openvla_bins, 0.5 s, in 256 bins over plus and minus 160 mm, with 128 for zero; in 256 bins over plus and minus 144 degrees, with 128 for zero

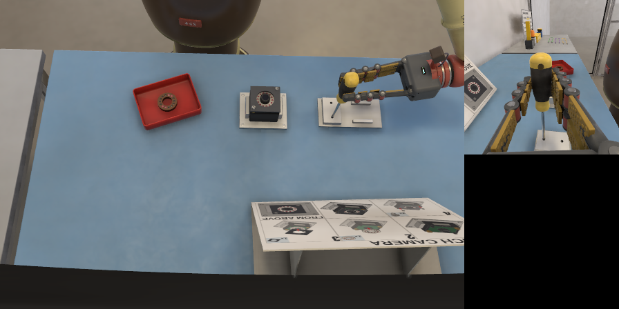R 260 -147 981, -99 15 7, -12 -93 34, 31. Base. Camera 1029, 1 -35 -94

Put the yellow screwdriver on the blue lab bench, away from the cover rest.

128 125 120 128 128 128 1 128 128 128
